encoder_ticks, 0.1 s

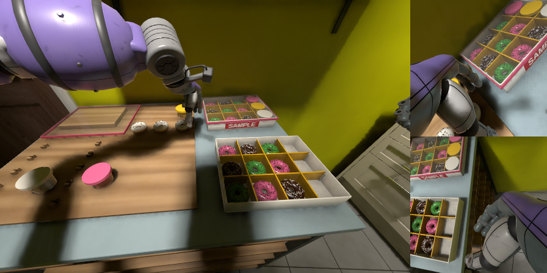R joints 133 84 -65 75 -63 111 -148, 411 -440 181, -41 68 -61, 81 -4 -58, 39, tips 15 20 124, 21 74 125, 4 74 125, -12 75 122. L joints 149 27 -102 98 76 -64 61, 600 5 86, -1 0 -100, -96 28 1, 73, tips 15 -3 124, 24 -91 126, 7 -91 125, -10 -40 66. Torso joints 233. Base. Camera 221 -6 323, 76 -5 -65, -7 -100 0
3563,3007,1305,2899,1336,3311,359,39,15,20,124,21,74,125,4,74,125,-12,75,122,3739,2352,885,3167,2918,1317,2744,73,15,-3,124,24,-91,126,7,-91,125,-10,-40,66,233,0,0,2048

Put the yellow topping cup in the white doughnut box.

3559,3008,1302,2900,1337,3308,357,39,15,20,125,21,74,125,4,74,125,-12,75,122,3727,2328,874,3075,2920,1316,2730,74,15,-3,124,24,-91,126,7,-92,125,-10,-41,65,235,0,0,2048
